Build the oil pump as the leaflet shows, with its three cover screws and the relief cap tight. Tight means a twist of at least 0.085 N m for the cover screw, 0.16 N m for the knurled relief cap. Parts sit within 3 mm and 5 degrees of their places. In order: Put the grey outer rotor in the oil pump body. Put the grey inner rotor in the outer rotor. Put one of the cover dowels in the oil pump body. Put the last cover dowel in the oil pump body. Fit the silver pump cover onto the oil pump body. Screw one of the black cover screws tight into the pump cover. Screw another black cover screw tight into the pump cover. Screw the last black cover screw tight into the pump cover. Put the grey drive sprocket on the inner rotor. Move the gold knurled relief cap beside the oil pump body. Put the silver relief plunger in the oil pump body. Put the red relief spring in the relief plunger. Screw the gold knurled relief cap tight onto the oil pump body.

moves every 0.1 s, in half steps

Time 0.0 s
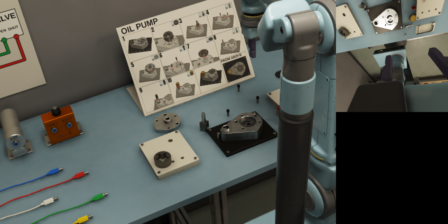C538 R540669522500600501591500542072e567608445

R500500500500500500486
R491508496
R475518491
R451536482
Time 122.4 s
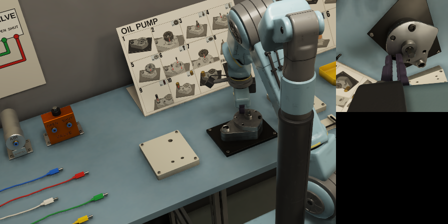C538 R532727539501600500496500400008e535621479

R504502501502618500500
R504502501502614500500
R502502500502586500500
R500502502502536500500
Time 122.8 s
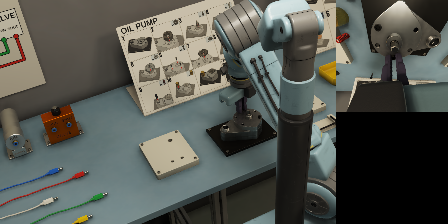C538 R533727539500600500424500436008e527624476

hold
hold
R500502502500498500510
R500502502500498500508
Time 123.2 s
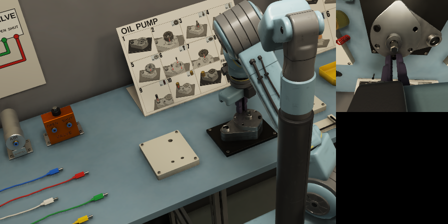C538 R533727539500600500423500436013e527624476

hold
R500500500
R502500502500488500500
R501500504500446500500
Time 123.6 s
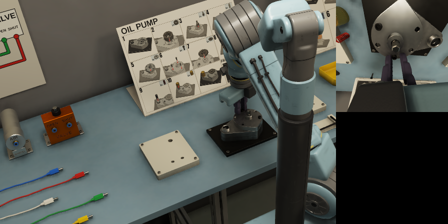C538 R533727539500600500429501429016e527624477

R499500506500404500500
R497500505500386500500
R493500503500384500500
R492500500500384500500
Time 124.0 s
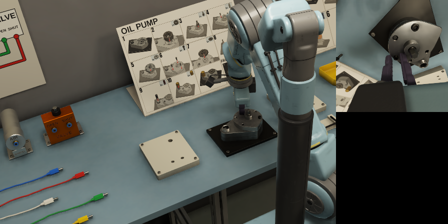C538 R532727540501600501508501400016e535622479

R492498498500382500500
R493498496498384500500
R493500495498382500500
R495500493500386500500
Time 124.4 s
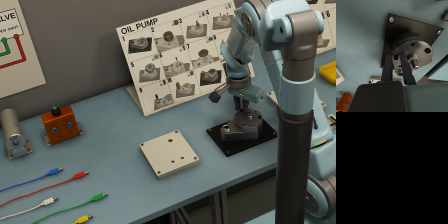C538 R530727539500600501582500443016e542620481

R498500491500384500500
R498500491500382500500
R500500492500386500500
R502500492500386500500
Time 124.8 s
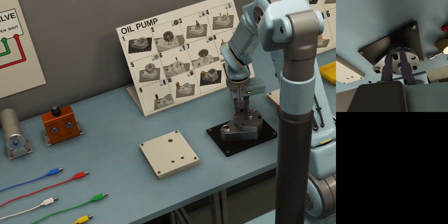C538 R530727537500600501596499529016e549619482

R504500493500390500500
R505500495500390500500
R507500495500388500500
R507500495500390500500
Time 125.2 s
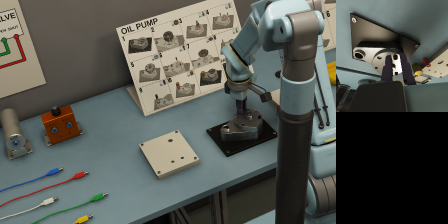C538 R531727536500600501542499591016e555618484

R507500497500390500500
R508500500500388498500
R508500502500388498500
R506500501500390500500
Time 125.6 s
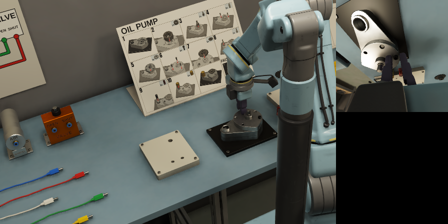C538 R533727536501600502458499591016e560619485

R507500504500390500484
R503500505500420500500
R499500506500464500500
R496500501498522500500
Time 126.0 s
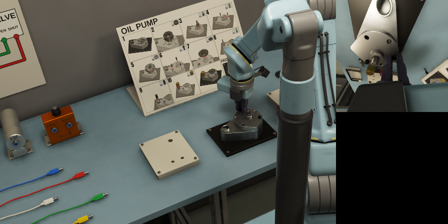C538 R533727537501600502424499564009e564619487

R498500498500576502500
R496500497500604502500
R496500497500612500500
R496500497500614500500
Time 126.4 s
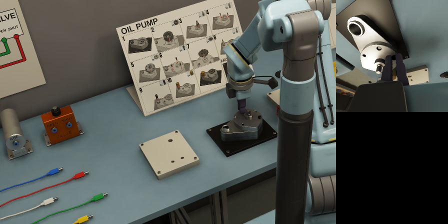C538 R532727537500600502490498599008e560619486

R496500499500612500500
R496500499500612500500
R496500501500610500500
R496500501500610500500
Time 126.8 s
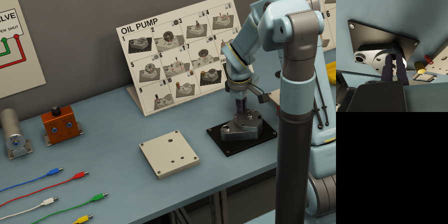C538 R531727537500600502569498573008e554619484

R498500502500610500500
R497500504500610500500
R499500504500612502500
R499500504500614502500
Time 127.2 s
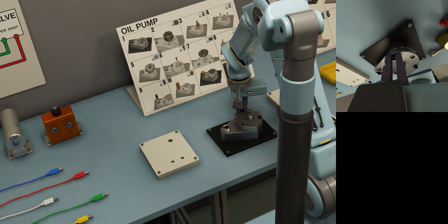C538 R531727538500600501600500495008e548619482

R499500504500616500500
R501500504500616500500
R501500504500618502500
R503500505500618502500
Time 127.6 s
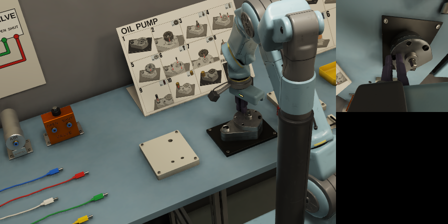C538 R531727539501600501559500419008e542620480

R504500503500616500500
R504500503500616500500
R504502503500616500500e459510490
R504502501502614500500
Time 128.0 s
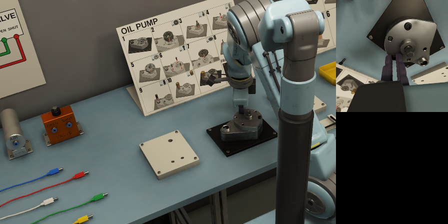C538 R532727539501600500473500404008e534622478

R504502501502618500500
R502502500502604500500
R502500500502562500500
hold
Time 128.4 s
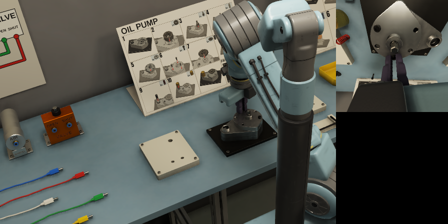C538 R533727539500600500423501436008e527624476

R500500502500502500500
hold
hold
R500500502500498500510
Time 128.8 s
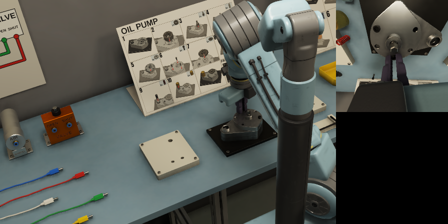C538 R533727539500600500423501436008e526624476

R501500504500490500508
R501502504500450500500
R499502506500406500500
R497500505500388500500
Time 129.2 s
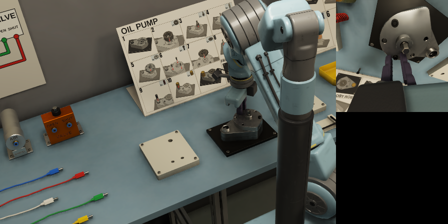C538 R533727540501600501461501408016e530623478

R493500503500384500500
R492498500500382500500
R492500498498382500500
R493500496498382500500
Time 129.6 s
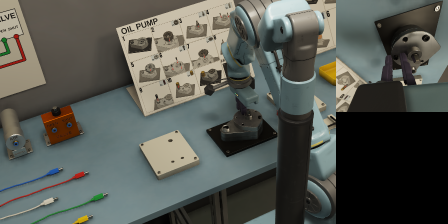C538 R531727540500600501549500413016e538621480

R493500495500386500500
R495500493500386500500
R497500493500386500500
R498500491500384500500
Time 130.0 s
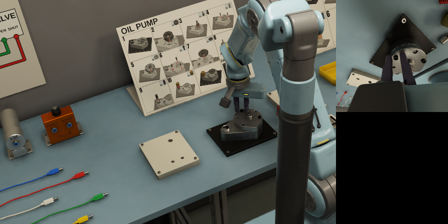C538 R530727539500600501599500483016e545620482

R500500490500384500500
R502500492500388500500
R503498495500390500500
R505498495500390498500
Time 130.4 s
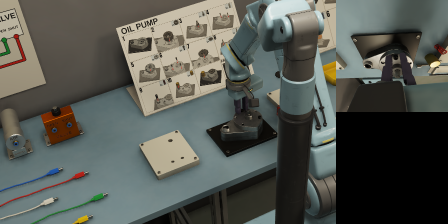C538 R530727537500600501577499564016e551619483

R505500493500390498500
R507500495500390500500
R509500498500392500500
R508500500500388500500
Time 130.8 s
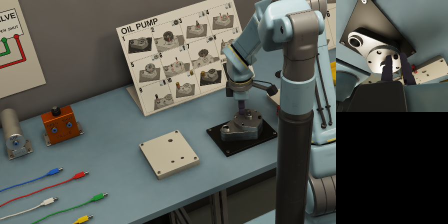C538 R532727536501600502503498600016e557618484

R506500501500388500500
R507500504500388500500
R507500504500388500500
R503500505500414500484
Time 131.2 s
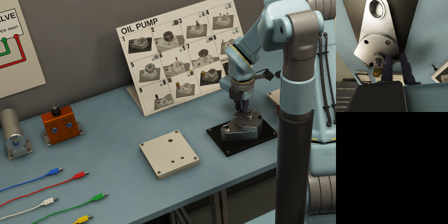C538 R533727537500600502428499569016e563619486

R499500506500462500500
R495500503500516500500
R496500499500570500500
R496500497500602500500
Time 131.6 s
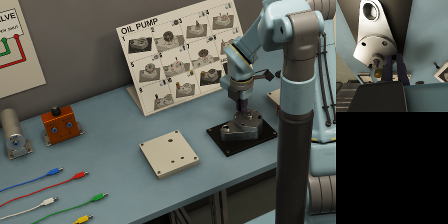C538 R533727537500600502447499585009e563619487

R496502497500612500500
R496502497500614500500
R496502499500612500500
R496502499500610502500
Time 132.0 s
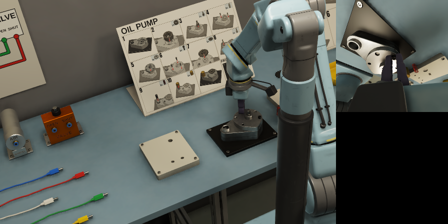C538 R532727537500600502531498595009e557619485

R496502501500610502500
R496502501500610500500
R497502504498612500500
R497502504498612500500
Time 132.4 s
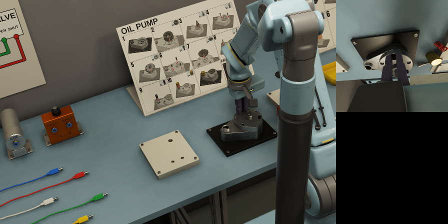C538 R531727538500600501587499549009e551619483

R499502504500612500500
R499502504500616500500
R502502502500616500500
R504502503500614500500
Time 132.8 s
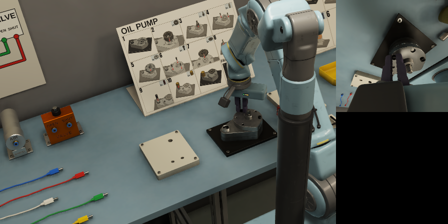C538 R531727539501600501589500455009e545619481

R504502501500616500500
R504502499500616500500
R506502499500616500500
R507502497500616500500
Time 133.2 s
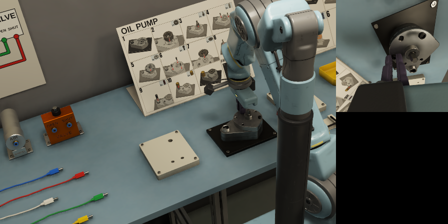C538 R531727539501600502521501402008e538620479

R505502497498618500500
R503502495498618502500
R503502495500616500500
R501502494500610500500
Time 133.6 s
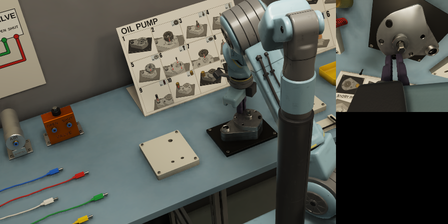C538 R532727539501600501437501422008e530623477

R499502496500566500500
R499502496500524502500
hold
R497502495498500500500
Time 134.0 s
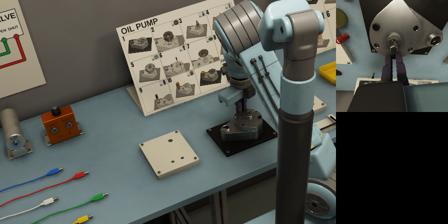C538 R533727539500600502423501436008e527624476

hold
hold
R500502498498500500510
R502502498498500500505
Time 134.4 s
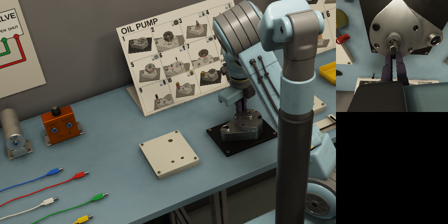C538 R533727539501600501423501437011e527624476

R504502501
hold
R500500500
hold
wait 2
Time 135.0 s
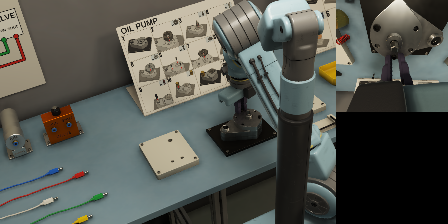C538 R533727539501600501423501436013e527624476

R500486502
R501470504500494500505
R501460516500474502500
R500460533500450500500
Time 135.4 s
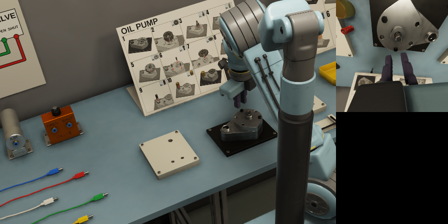C538 R533720542500600501432501426018e530622475

R499472547500428500500
R499488557500414500500
R500500563498406500500
R498502563498404500500
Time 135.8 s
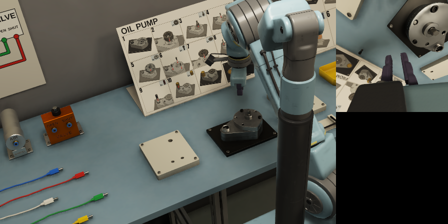C538 R533718554501600500492500400018e534624483

R498500563500402500500
R498500563502400502500
R498500563500402502500
R497500565500402500500
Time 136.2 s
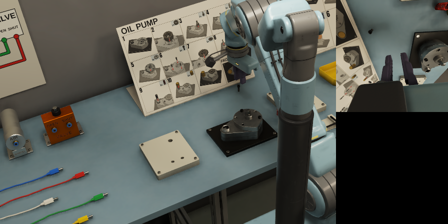C538 R533718568500600500563500422018e539628495

R497502565502400500500
R498506563502402500500
R499522555500416500500
R499540545500430500500
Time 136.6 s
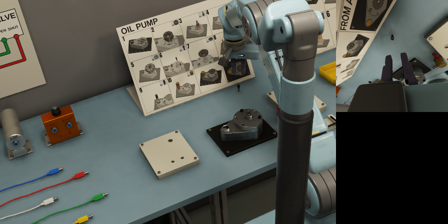C538 R532721581500600500598500480018e544636506

R499554524502460500500
R499558506502486500500
R500550500
R500534500
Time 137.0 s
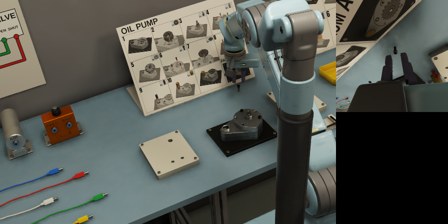C538 R532732583500600501600500492018e545642513

R500516498
hold
hold
R500500500
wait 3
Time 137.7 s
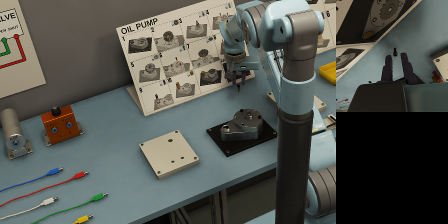C538 R532733583500600501600500492018e545642513

R500506500
R500512500498502500500
R502514500
R504510501
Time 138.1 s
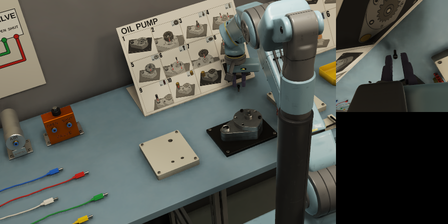C538 R533736583500600500600500491018e544643514

hold
R500502500
R500502500500500500482
hold
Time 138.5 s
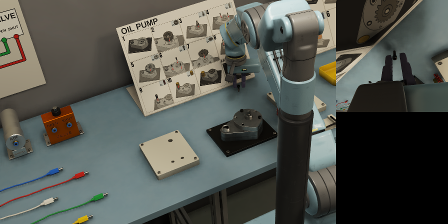C538 R533736583500600500600500491012e544644514

hold
hold
hold
hold
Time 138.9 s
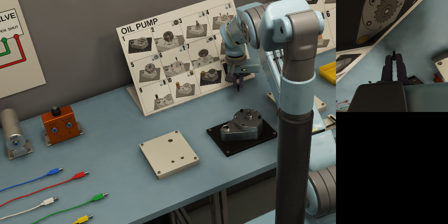C538 R533736583500600500600500491008e544644514

hold
hold
R500482500
R500462500
R500440500
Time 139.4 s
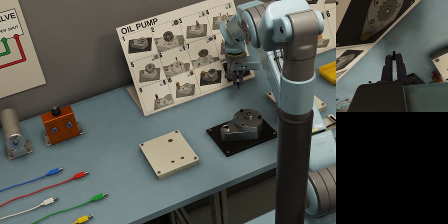C538 R533732583500600500600500491008e545642513

R500426500
R500418500
R501420496500496500500
R500430480500482500500
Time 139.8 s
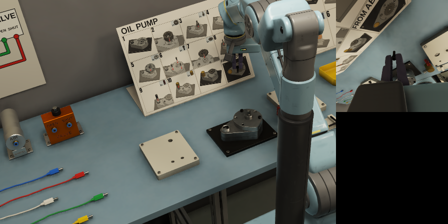C538 R533715583500600501600500492008e546636507

R498442457500464500500
R497466432500442500500
R499488412500424500500
R498498396500412500500
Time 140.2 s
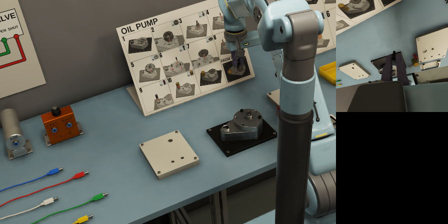C538 R532707569500600501594500534008e551626495

R498500389500408500500
R498500387500406500500
R498500385500404500500
R498498387500406500500
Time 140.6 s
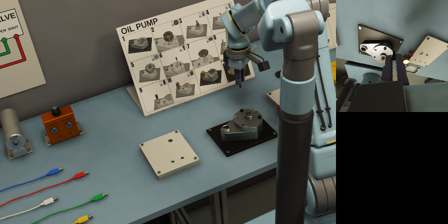C538 R532707544500600501548499588008e558616478

R498502396500412500500
R498514408500420500500
R498528428500438500500
R500548457498464500500
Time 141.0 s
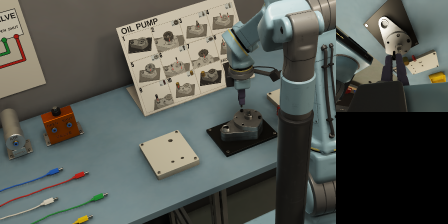C538 R531709525500600502495498600008e561611465

R500558482500486500500
R498550498500496500500
R500530500
R502514500
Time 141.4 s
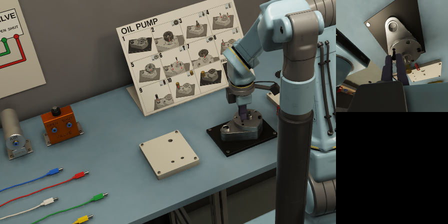C538 R531721521500600501484499599008e559613470

R500504500
hold
hold
R500500500
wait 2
R500504500
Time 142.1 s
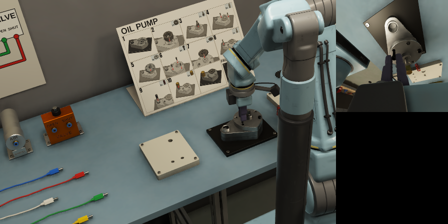C538 R531721521500600501484499599008e559613470

R500510500
R500514500498500500500
R500516498
R500518500
